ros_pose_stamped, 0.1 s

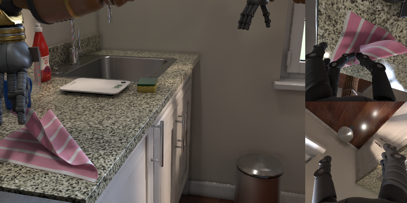R 700 -236 1114, 0 0 -100, 0 100 0, 126, tips 0 -75 145, 23 74 147, 0 74 147, -23 74 147. L 349 831 1014, -5 -1 -100, 89 -45 -4, 0, tips 0 9 145, 23 -77 145, 0 -8 147, -23 -77 145. Camera -432 949 1263, 82 -48 -30, -50 -86 0
right_pose: {position: {x: 0.6995, y: -0.2365, z: 1.1138}, orientation: {x: 0.000, y: -1.000, z: 0.000, w: 0.000}}
right_gripper: {position: 0.1261}
right_thumb: {thumb_x: 0.0000, thumb_y: -0.0753, thumb_z: 0.1451}
right_index: {index_x: 0.0230, index_y: 0.0736, index_z: 0.1467}
right_middle: {middle_x: 0.0000, middle_y: 0.0736, middle_z: 0.1467}
right_ring: {ring_x: -0.0230, ring_y: 0.0736, ring_z: 0.1467}
left_pose: {position: {x: 0.3494, y: 0.8310, z: 1.0143}, orientation: {x: -0.851, y: -0.524, z: 0.027, w: 0.008}}
left_gripper: {position: 0.0000}
left_thumb: {thumb_x: 0.0000, thumb_y: 0.0087, thumb_z: 0.1453}
left_index: {index_x: 0.0230, index_y: -0.0775, index_z: 0.1450}
left_middle: {middle_x: 0.0000, middle_y: -0.0080, middle_z: 0.1468}
left_ring: {ring_x: -0.0230, ring_y: -0.0775, ring_z: 0.1450}

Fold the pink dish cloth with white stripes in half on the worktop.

right_pose: {position: {x: 0.6992, y: -0.2365, z: 1.1141}, orientation: {x: 0.000, y: -1.000, z: 0.000, w: 0.000}}
left_pose: {position: {x: 0.3252, y: 0.8389, z: 1.0160}, orientation: {x: -0.809, y: -0.588, z: 0.023, w: 0.013}}
left_thumb: {thumb_x: 0.0000, thumb_y: -0.0054, thumb_z: 0.1386}
left_index: {index_x: 0.0230, index_y: -0.0778, index_z: 0.1447}
left_middle: {middle_x: 0.0000, middle_y: 0.0131, middle_z: 0.1362}
left_ring: {ring_x: -0.0230, ring_y: -0.0778, ring_z: 0.1447}
